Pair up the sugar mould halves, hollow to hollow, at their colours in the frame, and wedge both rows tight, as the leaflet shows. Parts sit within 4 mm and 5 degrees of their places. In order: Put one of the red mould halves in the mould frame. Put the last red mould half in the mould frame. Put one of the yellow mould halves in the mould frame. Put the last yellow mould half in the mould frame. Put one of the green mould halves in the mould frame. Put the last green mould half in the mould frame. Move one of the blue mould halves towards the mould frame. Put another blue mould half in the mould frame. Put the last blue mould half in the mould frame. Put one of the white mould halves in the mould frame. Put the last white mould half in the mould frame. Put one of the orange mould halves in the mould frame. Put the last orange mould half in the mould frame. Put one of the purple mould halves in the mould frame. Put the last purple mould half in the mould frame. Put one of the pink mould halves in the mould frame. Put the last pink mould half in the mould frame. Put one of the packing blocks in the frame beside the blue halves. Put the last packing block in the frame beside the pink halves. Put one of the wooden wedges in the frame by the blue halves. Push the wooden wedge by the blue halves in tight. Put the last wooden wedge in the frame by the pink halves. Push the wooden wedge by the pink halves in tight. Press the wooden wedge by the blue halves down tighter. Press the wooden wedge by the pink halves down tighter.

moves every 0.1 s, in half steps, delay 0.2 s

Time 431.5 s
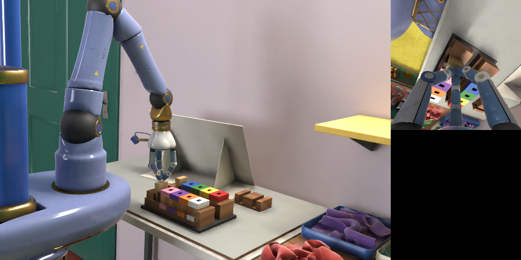C512 R480612602505600495567500574000t500492646i507504646m493504646e436484577

R498512498
R500512498
R502512498
R500512500
R500512500
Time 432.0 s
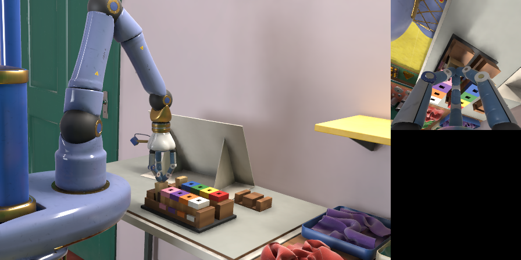C512 R480613601505600495567500574000t500492647i507504646m493504646e437485579

R500516500t500504498m503498498
R500518498t500505498i498499499m504497498
R498520498t500506497i496498498m505496497
R498520498t500506498i495497498m503497498
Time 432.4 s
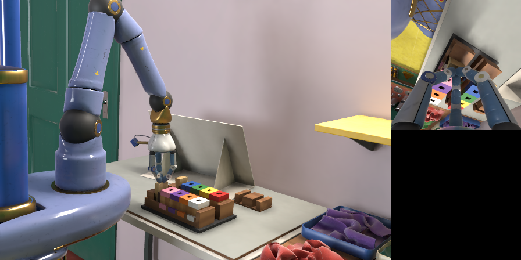C512 R480614601505600495567500574000t500493646i507504646m494504646e437485580

R498520500t500506498i497498499m502498499
R500522500500500500500i497497499
R500526500t500505499i496495499
R500528500
